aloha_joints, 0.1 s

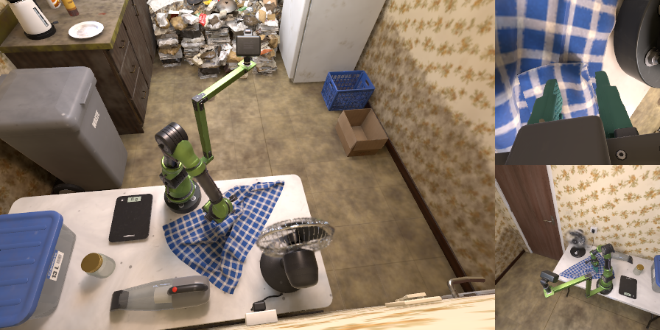R joints -5 11 -5 138 -17 66 72, 177 4 807, -42 0 -91, -91 0 42, 37. Camera 534 -223 1819, -32 44 -84, 78 62 3
[-0.093, 0.184, -0.081, 2.413, -0.290, 1.150, 1.255, 0.40]

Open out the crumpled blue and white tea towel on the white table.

[-0.094, 0.234, -0.080, 2.466, -0.243, 1.028, 1.286, 0.40]
